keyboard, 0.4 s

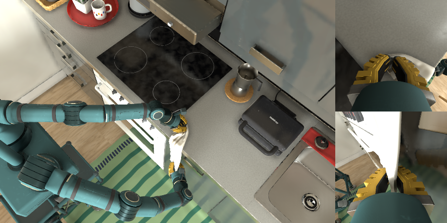R 90 1520 447, -18 36 91, 98 0 19, 0. L 120 1307 578, 68 73 -6, -9 0 -100, 6. Camera 2226, 3 89 45, 100 -3 0

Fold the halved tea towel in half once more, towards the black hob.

R> x1
